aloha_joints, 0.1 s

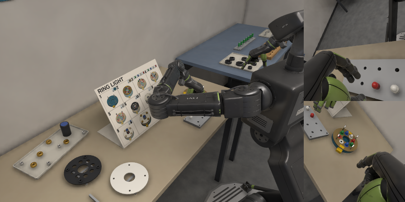R joints 91 86 -68 137 102 -68 9, 328 -231 1040, 0 2 -100, 71 71 1, 72, tips 15 -12 123, 15 105 124, 7 44 75, -10 40 66, -21 39 60. L joints 75 49 -74 104 116 -83 -71, 381 141 926, 2 -1 -100, 56 83 0, 29, tips 15 -25 124, 23 -68 126, 6 -69 125, -10 -40 66, -21 -39 59. Torso joints 385. Base. Camera -367 868 1614, 71 -44 -55, -54 -84 -2
[1.312, 0.849, -1.298, 1.815, 2.024, -1.447, -1.241, 0.30, 0.015, -0.025, 0.124, 0.023, -0.068, 0.126, 0.006, -0.069, 0.125, -0.010, -0.040, 0.066, -0.021, -0.039, 0.059, 1.584, 1.494, -1.187, 2.394, 1.780, -1.186, 0.165, 0.74, 0.015, -0.012, 0.123, 0.015, 0.105, 0.124, 0.007, 0.044, 0.075, -0.010, 0.040, 0.066, -0.021, 0.039, 0.060, 0.385, 0.000, 0.000, 0.000]

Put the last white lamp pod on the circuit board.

[1.311, 0.953, -1.307, 1.879, 2.060, -1.466, -1.277, 0.30, 0.015, -0.025, 0.124, 0.023, -0.069, 0.125, 0.006, -0.070, 0.125, -0.010, -0.040, 0.066, -0.022, -0.039, 0.059, 1.588, 1.490, -1.184, 2.391, 1.782, -1.192, 0.167, 0.75, 0.016, -0.012, 0.123, 0.015, 0.106, 0.124, 0.007, 0.044, 0.075, -0.010, 0.040, 0.067, -0.021, 0.039, 0.059, 0.384, 0.000, 0.000, 0.000]
